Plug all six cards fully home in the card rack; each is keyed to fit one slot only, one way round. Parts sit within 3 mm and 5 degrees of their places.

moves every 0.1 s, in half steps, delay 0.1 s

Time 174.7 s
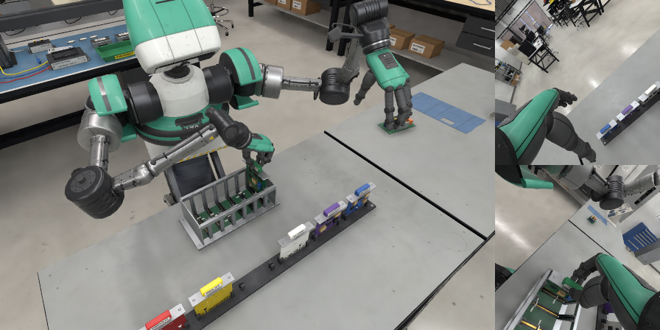C543 R503655419500600501582499557009t515534624i524558626m506558625r490543556l478542551e412627367 L574602406500600500457500590096t515512623i521394624m504394625r487393622l472396602e568623475

R500512500
R500498500
hold
Rt501515495
hold
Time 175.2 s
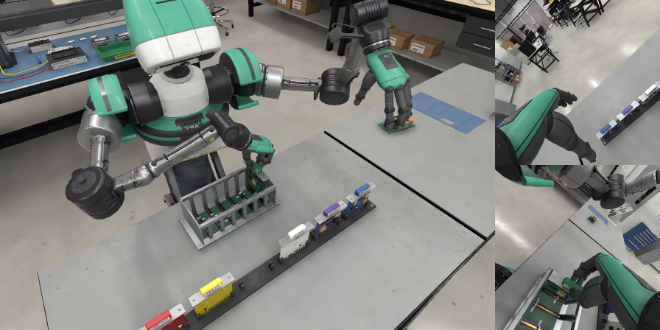C543 R503655419500600501582500557009t515534624i524558626m506558625r490543556l478542551e412628367 L574602405500600500457500590096t515512623i521394624m504394625r487393622l472396602e568623475

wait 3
R500500500
R500504500
R500506500
R500510500
R500512500
R498514499
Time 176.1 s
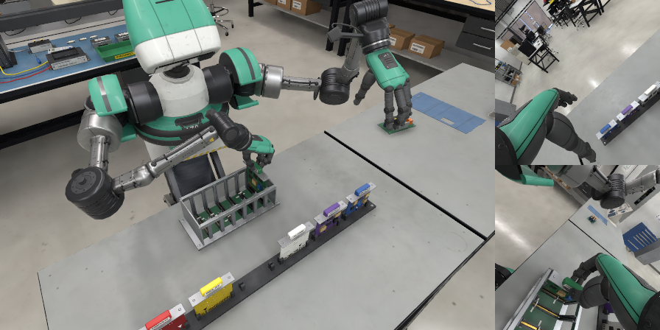C543 R504656419500600501582499557009t515534624i524558626m506558625r490543556l478542551e412628367 L574602406500600500457500590096t515512623i521394624m504394625r487393622l472396602e568623475

R498514499497500501500
R497514501
R499514502
R499514502
R500514500
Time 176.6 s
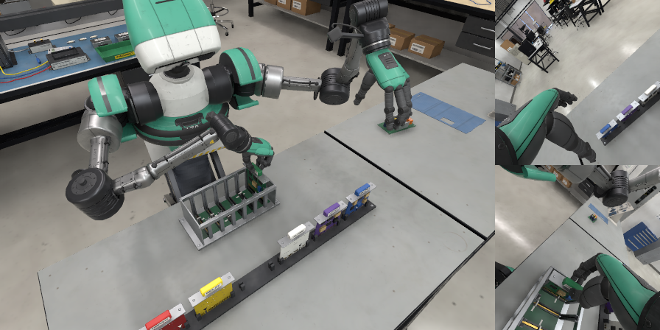C543 R503658419500600500582500557009t515534624i524558626m506558625r490543556l478542551e412629367 L574602406500600500457500590096t515512623i521394624m504394625r487393622l472396602e568623475

R500514500
R500512500
R500512500
R500512500
R500514500
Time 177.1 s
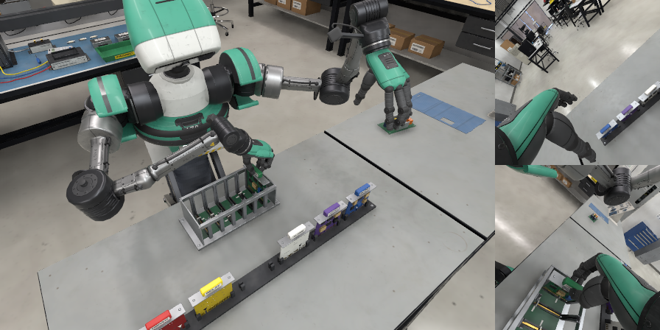C543 R504660419500600500582500557009t515534624i524558626m506558625r490543556l478542551e411630367 L574602406500600500457500590096t515512623i521394624m504394625r487393622l472396602e568623475

R500514500
R500514500
R500514500
R500498500
hold
